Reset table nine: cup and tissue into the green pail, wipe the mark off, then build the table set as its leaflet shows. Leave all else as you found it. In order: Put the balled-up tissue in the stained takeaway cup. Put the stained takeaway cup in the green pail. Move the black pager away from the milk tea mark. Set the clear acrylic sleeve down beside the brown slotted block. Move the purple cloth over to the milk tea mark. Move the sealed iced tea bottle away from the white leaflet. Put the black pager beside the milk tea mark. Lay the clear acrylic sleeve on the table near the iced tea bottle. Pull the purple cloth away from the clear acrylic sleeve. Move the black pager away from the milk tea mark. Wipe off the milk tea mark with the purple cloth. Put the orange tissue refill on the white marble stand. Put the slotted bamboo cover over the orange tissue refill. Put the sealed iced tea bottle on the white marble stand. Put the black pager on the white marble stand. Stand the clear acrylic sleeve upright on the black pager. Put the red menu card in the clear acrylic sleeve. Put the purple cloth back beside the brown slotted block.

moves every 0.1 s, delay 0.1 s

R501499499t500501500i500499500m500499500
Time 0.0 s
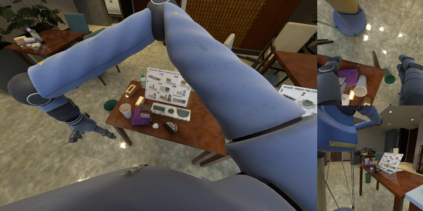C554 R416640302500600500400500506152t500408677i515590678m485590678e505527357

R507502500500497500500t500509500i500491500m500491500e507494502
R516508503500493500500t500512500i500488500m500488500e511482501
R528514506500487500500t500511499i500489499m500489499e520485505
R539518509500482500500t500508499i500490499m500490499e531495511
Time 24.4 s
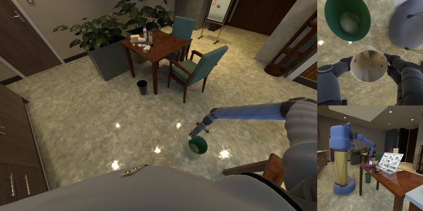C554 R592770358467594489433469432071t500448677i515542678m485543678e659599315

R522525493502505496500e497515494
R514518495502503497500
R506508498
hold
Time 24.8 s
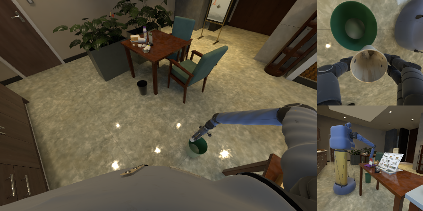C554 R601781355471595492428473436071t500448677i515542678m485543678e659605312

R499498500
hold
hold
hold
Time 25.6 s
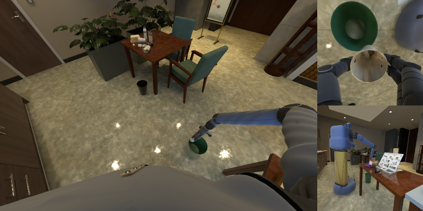C554 R601781355471595493428473436071t500448677i515542678m485543678e659605311

hold
R504508498500500499500
R509519497501500498500
R512528495502501497500
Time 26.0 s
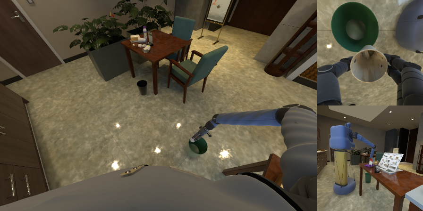C554 R603783355472596493428474436071t500448677i515542678m485543678e658606311

R514532494503501497500
R515535494503500496500e486525498
R514536494504500496500e483527499
R510537495504500496500
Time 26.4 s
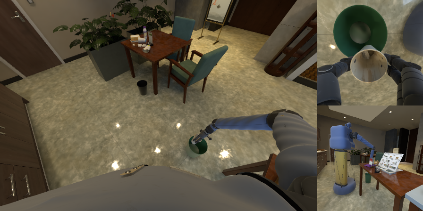C554 R609798353476597496426479436071t500448677i515542678m485543678e654615310

R510537495504500496500
R506538495504499496500
R505538495504498496500
R504538495504498496500
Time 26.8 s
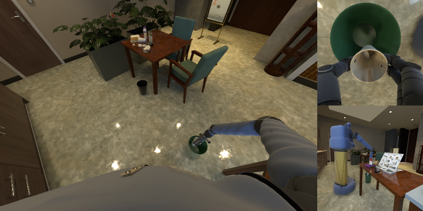C554 R613816351480598500426485434071t500448677i515542678m485543678e645628309

R503538494504498495500
R502539494504498495500
R502539495504498496500
R502538495504497496500
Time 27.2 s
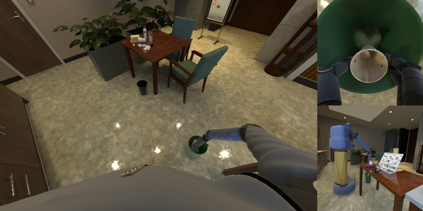C554 R615832350485599504428492432071t500448677i515542678m485543678e632644305

R502535495504498496500
R501528495503499496500
R501519497503499497500
R500509498502499498500
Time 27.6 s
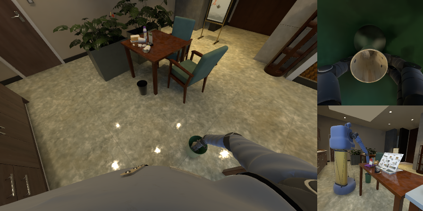C554 R616849348489599508430498429071t500448677i515542678m485543678e614660299

hold
hold
hold
R499498500
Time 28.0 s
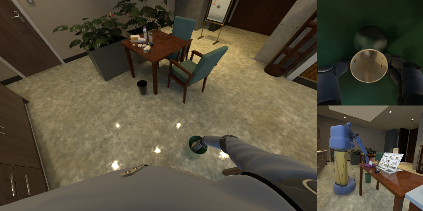C554 R616851347490599509430499428071t500448677i515542678m485543678e609664296

Rm500499500
Rt500499500i500501500m500501500
Rt500497500i500503500m500503500
Rt500496500i500504500m500504500
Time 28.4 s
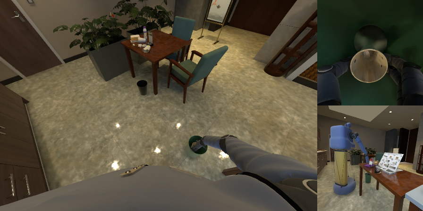C554 R616851347490599509430500429072t500448677i515542678m485543678e609664296

Rt500495500i500505500m500505500
Rt500489500i500516500m500515500
hold
hold
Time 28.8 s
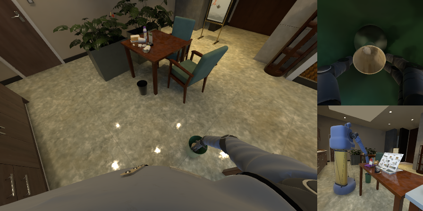C554 R616851347490599509430500429091t500439677i515553679m485553679e609664296

Rt500499499
Rt500503500
Rt500503500
hold
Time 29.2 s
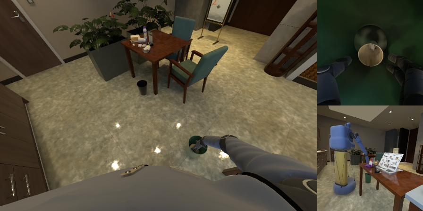C554 R616851347490599509430500429100t500437677i515560678m485559678e609664296

hold
hold
hold
R500497499
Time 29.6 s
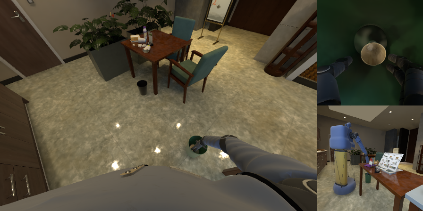C554 R616851347490599509430500429098t500439677i515560678m485559678e609664296

hold
hold
hold
R503487499500497499500
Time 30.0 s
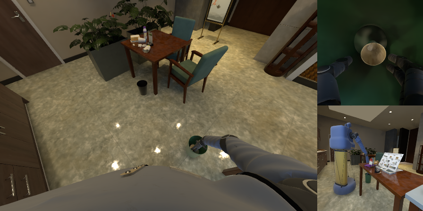C554 R616851347490599509430500429098t500439677i515560678m485559678e609664297

R505475499500495499500
R507462501500493499500
R504454501499490500500
R504447502499490500500e551453511
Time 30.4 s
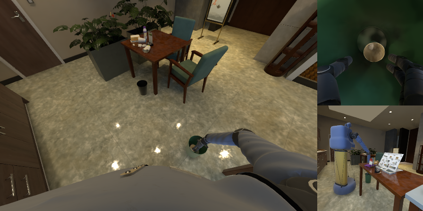C554 R618839348492599509437501423098t500439677i515560678m485560678e624652302

R502446502499490500500e547456504
R500445502499490500500
R497445502498491500500e535460501
R495446502498492500500e533464496
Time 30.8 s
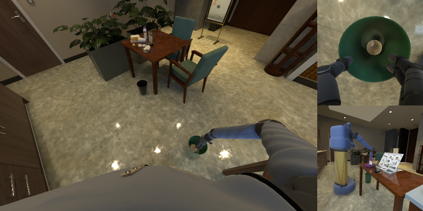C554 R618815349492599507449502414099t500439677i515560678m485560678e646631305

R494446503498493500500
R493446503498493500500
R493446503498494500500
R493446503498496500500
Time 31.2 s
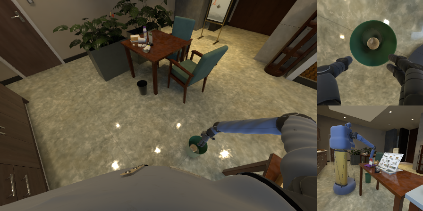C554 R616795350492600505458501409099t500439677i515560678m485560678e660613304

R493446503499496500500e517465501
R492447503499497500500
R492446503498498500500
R492446503
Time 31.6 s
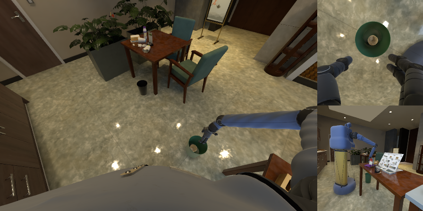C554 R613769351492600504463501407099t500439677i515560678m485560678e669598303

R491446503498499499500e512470498
R491447503498500499500e510471499
R491447503498501499500e509473498
R490447503498502499500e508476497
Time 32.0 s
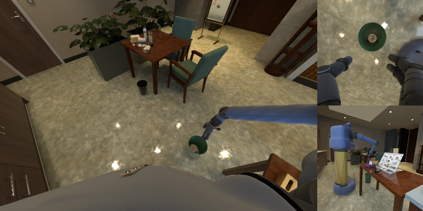C554 R610748352493600503464500407099t500439677i515560678m485560678e675584300

R490446503498502499500e507475498
R490446503499503499500e507475497
R490446503499503498500e504477500
R490446503498504498500e503478501
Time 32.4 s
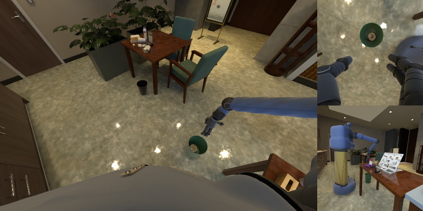C554 R606722353495600503460500408099t500439677i515560678m485560678e679573298

R490446504498504499500e502478501
R489447504498505499500e502479501
R489447503498505498500e500479504
R489446503499505498500e499478504
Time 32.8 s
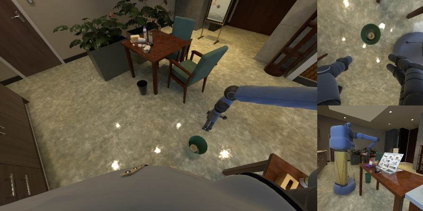C554 R602702355496600502455500410099t500439677i515560678m485560678e681563297

R489447503499505498500e500475504
R490452503498505498500
R491457503498504499500
R491457504499503499500
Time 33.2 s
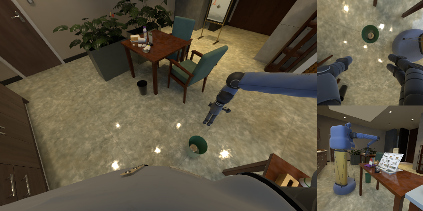C554 R598680356499600501449501414099t500439677i515560678m485560678e681552299

R491453503499503499500e495473506
R489449504499503499500e494469507
R489450504499503499500e495475505
R490457503e497478503
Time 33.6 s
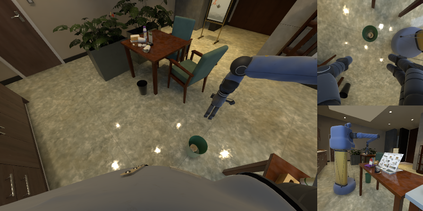C554 R594657357500600501445501417099t500439677i515560678m485560678e680541300

R493467502e495476503
R496479501e497479501
R497489501e497488501
R498496500e498498501
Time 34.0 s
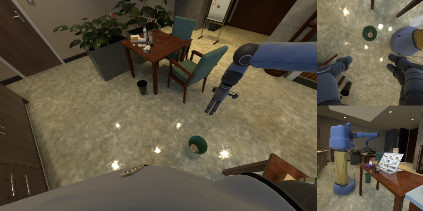C554 R592646358500600501444501417099t500439677i515560678m485560678e678532301

hold
hold
hold
hold
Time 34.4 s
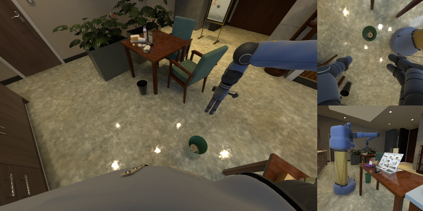C554 R592645358500600500444500417099t500439677i515560678m485560678e678530302

R498499499
hold
hold
hold
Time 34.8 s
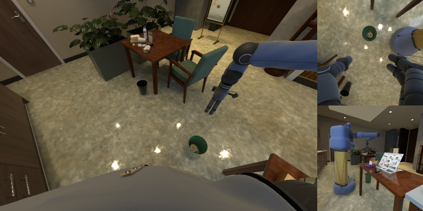C554 R592645358500600500444500417099t500439677i515560678m485560678e678530302

B497497497
B490491490
B482485482
B474478475
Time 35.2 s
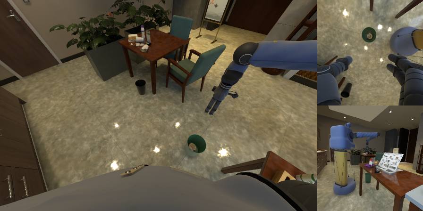C554 R592646357500600500444500417099t500439677i515560678m485560678e678530302

B466472468
B459467461
B455463456
B451461453
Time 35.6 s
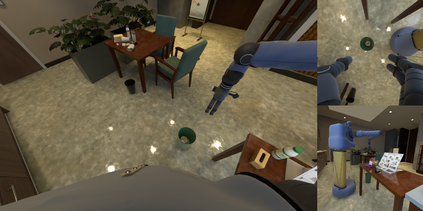C554 R592645357500600500444500417099t500439677i515560678m485560678e675530306

B449459451
B449459451
B450460452
B453462455
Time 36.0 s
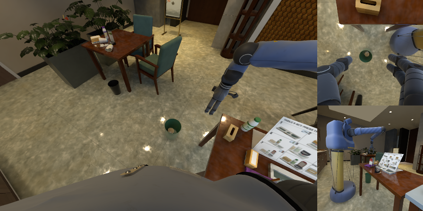C554 R591645358500600500444500417099t500439677i515560678m485560678e674530308

B458466459
B463470465
B470475471
B478482478
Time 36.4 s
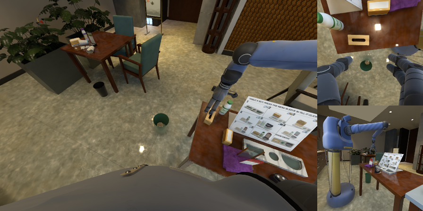C553 R591645359500600500444500417099t500439677i515560678m485560678e674530307

B487489487
B494495495
B498496498
B499492496
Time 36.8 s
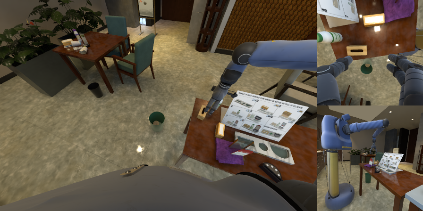C553 R591645359500600500444500417099t500439677i515560678m485560678e676530304

B497487494
B495482492
R501498496 B494477489
B493473486
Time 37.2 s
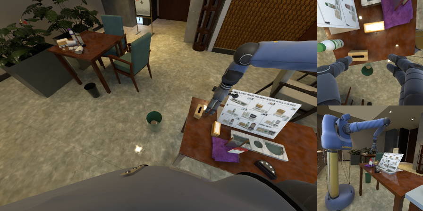C554 R592645358500600500444500417099t500439677i515560678m485560678e677530302

B492468484
B490464482
B489461480
B489458479
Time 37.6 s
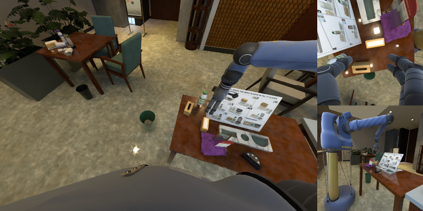C554 R592646358500600500444500417099t500439677i515560678m485560678e675530303

B488456478
B487454476
B487453476
B487453476
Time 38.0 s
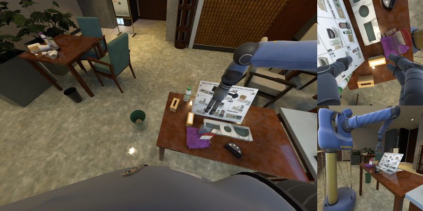C554 R592645358500600500444500417099t500439677i515560678m485560678e675530304

B486453476
B487454477
B488456478
B488458478
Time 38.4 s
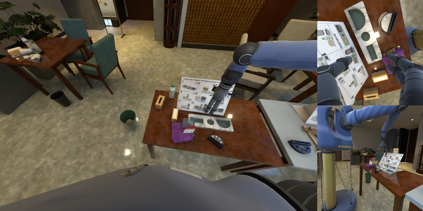C554 R591645358500600500444500417099t500439677i515560678m485560678e674530304

B489460480
B490463481
B491467483
B492471485
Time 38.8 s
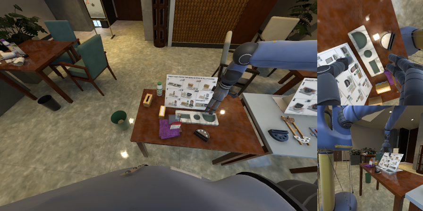C554 R591645358500600500444500417099t500439677i515560678m485560678e675530304

B493476488
B495481491
B496486493
B497491495
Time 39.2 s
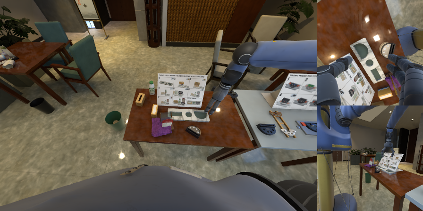C554 R591645358500600500444500417099t500439677i515560678m485560678e676530303

hold
hold
hold
hold
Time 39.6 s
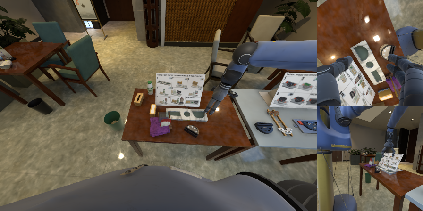C554 R591645358500600500444500417099t500439677i515560678m485560678e677530302

hold
R494507493t500504500i500496500m500497500e500500501
R487517487t500511500i500489500m500489500e496502507
R481526482499501500500t500511500i500489500m500489500e495511511
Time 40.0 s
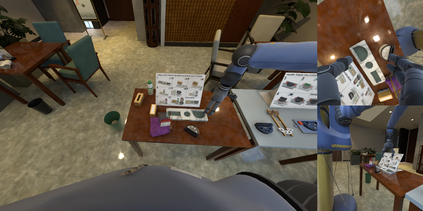C554 R590648357500600500444500417095t500441677i515558678m485558678e677530303

R477533478499501501500t500508500i500488500m500489500e495519512
R475537475499501501500t500507500i500488500m500488500e493522515
R474538474499501501500t500510500i500488500m500488500e493523516
R474538473t500511500i500488500m500488500e492525516
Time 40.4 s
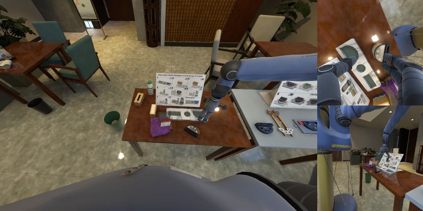C554 R580663347500600498443498418069t500452677i515543678m485544678e673536310

R474538474500501501500t500512500i500488500m500487500e489528517
R475536476499501501500t500512500i500494500m500494500
R478532477499501501500t500506500i500494500m500494500
R483524482i500499500m500499500
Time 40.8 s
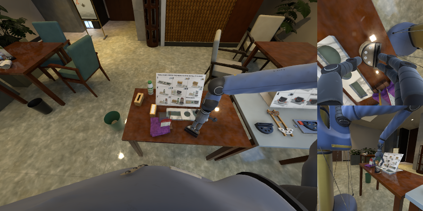C554 R571678338499600497442497419044t500465677i515532678m485532679e667547320

R488516488t500504499i500495499m500495499
R494507493500500501500t500501500i500499500m500499500
Rt500504499i500497499m500497499
R499499499t500501500i500501500m500501500
